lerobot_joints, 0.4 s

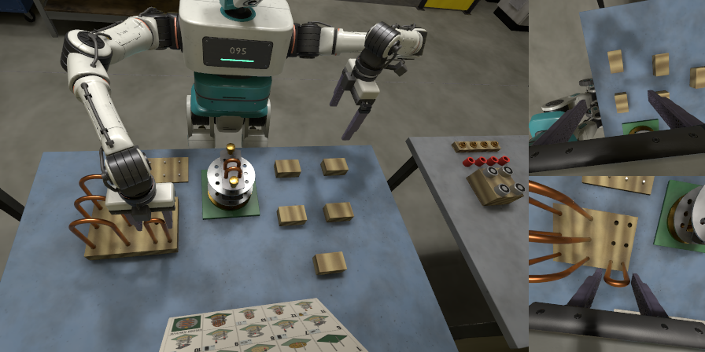R joints 111 22 -120 55 119 -85 24, 604 -225 171, 0 0 -100, -4 100 0, 62. L joints 130 69 -96 119 118 -110 -34, 330 308 281, 0 0 -100, 100 4 0, 128. Torso joints 326. Base. Camera 898 -77 872, -52 18 -84, 11 98 15
{"right_j1.pos": 111.4, "right_j2.pos": 22.0, "right_j3.pos": -120.4, "right_j4.pos": 54.9, "right_j5.pos": 118.8, "right_j6.pos": -84.7, "right_j7.pos": 23.8, "right_grip.pos": 48, "left_j1.pos": 129.6, "left_j2.pos": 69.1, "left_j3.pos": -96.4, "left_j4.pos": 118.9, "left_j5.pos": 118.1, "left_j6.pos": -109.5, "left_j7.pos": -34.1, "left_grip.pos": 100, "t1.pos": 325.5, "forward.pos": 0.0, "left.pos": 0.0, "turn_left.pos": 0.0}

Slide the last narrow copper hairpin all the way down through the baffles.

{"right_j1.pos": 110.9, "right_j2.pos": 22.2, "right_j3.pos": -120.3, "right_j4.pos": 55.4, "right_j5.pos": 118.4, "right_j6.pos": -84.0, "right_j7.pos": 24.1, "right_grip.pos": 31, "left_j1.pos": 129.6, "left_j2.pos": 69.1, "left_j3.pos": -96.4, "left_j4.pos": 118.9, "left_j5.pos": 118.1, "left_j6.pos": -109.5, "left_j7.pos": -34.1, "left_grip.pos": 100, "t1.pos": 325.5, "forward.pos": 0.0, "left.pos": 0.0, "turn_left.pos": 0.0}
